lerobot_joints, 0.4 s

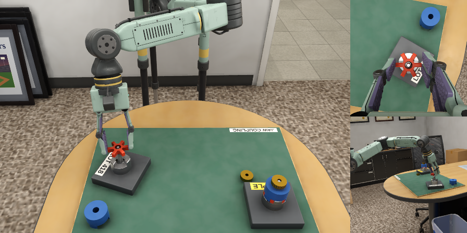R joints -39 107 89 95 -87 -83 108, 830 -66 126, 34 9 -93, 26 -97 0, 51. Torso joints 561. Base. Camera 1368 136 674, -76 -8 -64, -9 100 -1
{"j1.pos": -39.2, "j2.pos": 106.8, "j3.pos": 89.0, "j4.pos": 95.0, "j5.pos": -86.9, "j6.pos": -82.9, "j7.pos": 108.0, "grip.pos": 43, "t1.pos": 560.7, "forward.pos": 0.0, "left.pos": 0.0, "turn_left.pos": 0.0}

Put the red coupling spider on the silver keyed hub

{"j1.pos": -39.1, "j2.pos": 105.0, "j3.pos": 91.9, "j4.pos": 96.4, "j5.pos": -84.6, "j6.pos": -80.4, "j7.pos": 105.9, "grip.pos": 34, "t1.pos": 560.5, "forward.pos": 0.0, "left.pos": 0.0, "turn_left.pos": 0.0}
